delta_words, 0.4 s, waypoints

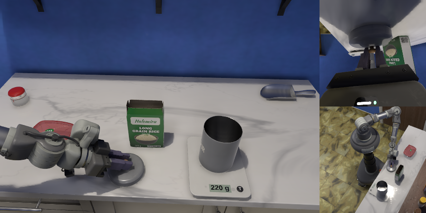R -100 581 436, 75 60 30, -37 0 93, 19. Camera 628, 0 65 76, 100 0 0

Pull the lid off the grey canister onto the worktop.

R right 0 open 65
